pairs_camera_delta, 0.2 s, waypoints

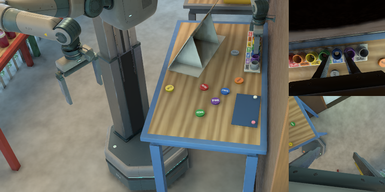R -219 -19 1394, 11 73 67, -73 52 -44, 128. L 622 -267 2112, 11 73 68, -21 68 -70, 52. Base. Camera 1356, -11 -73 -67

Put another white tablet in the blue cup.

L: position x=-5 y=-8 z=+5 rotation rx=-1.5 ry=-9.9 rz=-9.0 | base forward=+0 left=+0 turn_left=+0.0
